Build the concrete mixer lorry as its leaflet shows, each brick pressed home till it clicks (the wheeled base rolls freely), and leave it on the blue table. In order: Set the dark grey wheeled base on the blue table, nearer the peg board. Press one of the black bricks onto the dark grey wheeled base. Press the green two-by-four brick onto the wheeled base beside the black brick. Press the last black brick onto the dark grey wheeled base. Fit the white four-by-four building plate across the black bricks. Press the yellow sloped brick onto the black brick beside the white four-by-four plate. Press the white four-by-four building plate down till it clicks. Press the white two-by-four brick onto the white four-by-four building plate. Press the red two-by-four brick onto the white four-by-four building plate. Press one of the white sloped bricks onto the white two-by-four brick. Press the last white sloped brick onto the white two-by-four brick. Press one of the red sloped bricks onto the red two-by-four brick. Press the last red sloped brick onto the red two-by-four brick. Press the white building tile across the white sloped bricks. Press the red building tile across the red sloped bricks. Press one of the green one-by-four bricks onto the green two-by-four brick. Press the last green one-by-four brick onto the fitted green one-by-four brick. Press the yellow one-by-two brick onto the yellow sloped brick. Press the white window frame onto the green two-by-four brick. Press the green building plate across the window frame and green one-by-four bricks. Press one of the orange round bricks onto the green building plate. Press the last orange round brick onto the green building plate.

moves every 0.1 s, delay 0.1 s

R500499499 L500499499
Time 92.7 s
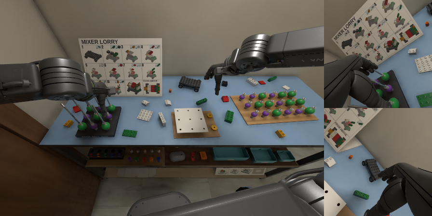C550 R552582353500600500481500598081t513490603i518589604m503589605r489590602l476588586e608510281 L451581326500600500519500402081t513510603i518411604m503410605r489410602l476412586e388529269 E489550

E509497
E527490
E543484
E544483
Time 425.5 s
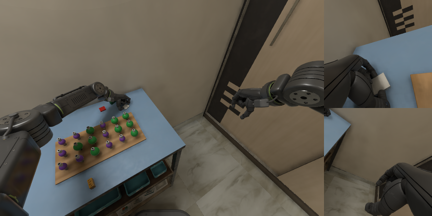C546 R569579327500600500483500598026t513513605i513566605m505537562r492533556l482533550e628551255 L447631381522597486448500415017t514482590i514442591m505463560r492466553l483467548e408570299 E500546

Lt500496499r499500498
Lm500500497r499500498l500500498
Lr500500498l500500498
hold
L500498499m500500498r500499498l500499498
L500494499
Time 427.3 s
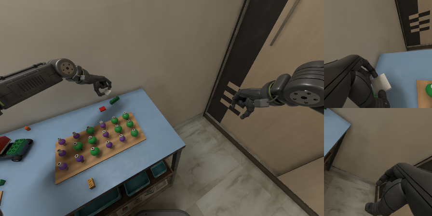C546 R569579326500600500483500598026t513513605i513566605m505537562r492533556l482533550e628551255 L430596371523597492465501406017t514482591i514442592m505463554r492465548l481466544e387550283 E500546

L436499459499491500500
L436500459499491500500
L435500459500491500500
L435500459500491500500
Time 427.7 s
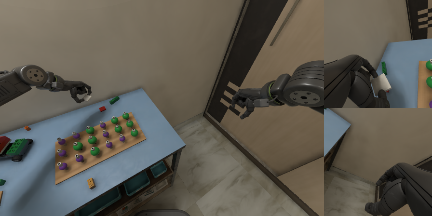C546 R569579327500600500483501598026t513513605i513566605m505537562r492533556l482533550e629551255 L411595359525597494474500403017t514482591i514442592m505463553r492464547l481465543e378551267 E500546

L436500459500491500500
L436499459499491500500t500497498i501505498
L436500459499491500500i501506498
L437499460499491500500i500505498
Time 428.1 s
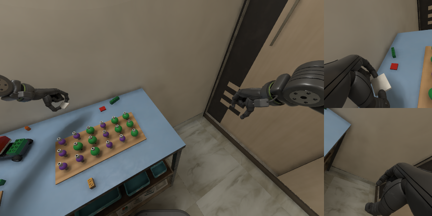C546 R569579327500600500483500598026t513513605i513566605m505537562r492533556l482533550e629551255 L391595347525597497484501401017t514482591i515442592m505463553r492464547l481465543e373552251 E500546

L437499460500491501500i500506498
L437499460500491501500t500499499i500504499m500500501r500500501l501500501
L437499459500491501500r500501501l501501501
L437499459500491500500m500500502r500501502l501501502
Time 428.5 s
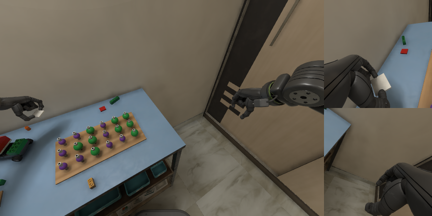C546 R569579327501600500483500598026t513513605i513566605m505537562r492533556l482533550e629551255 L371595335526597499494500400017t514482591i514442592m505463553r492464547l482465543e372552240 E500546

L437499460500491500500t499499499m500500502r500501502
Re501500501 L437500460500491500500i500503499m500500502l500500502e501504485
L438502460500491500500
L440505461500491501500t500498498i501504498
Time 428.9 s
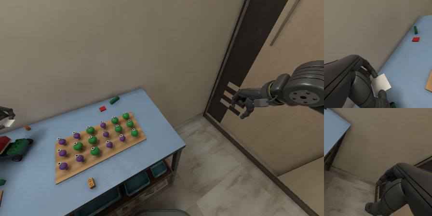C546 R569579327501600500483500598026t513513605i513566605m505537562r492533556l482533550e629551255 L351595323526597501504500400017t514482591i514442592m505463555r492465550l482466545e372552233 E500546

L448510466500491501500t500497498l500500499
L461516474499493501500i501505498m500500499r500500499
L475517483499495501500t500496498i501506498m500500498r500499498l500500498
L487512491
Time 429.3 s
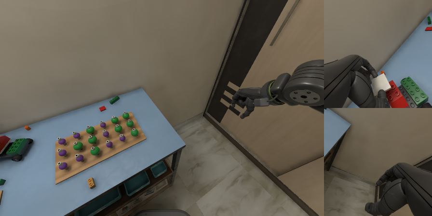C546 R569579327501600500483500598026t513513605i513566605m505537562r492533556l482533550e629551255 L334598312526597504513501401017t514482591i514442592m505463556r492465550l482466545e372553231 E500546

L495506496m500500498l500499499
Lt500499499i501504499
Li500503499m500500501r499500501l500500501
Li500504499m500500502r500501502
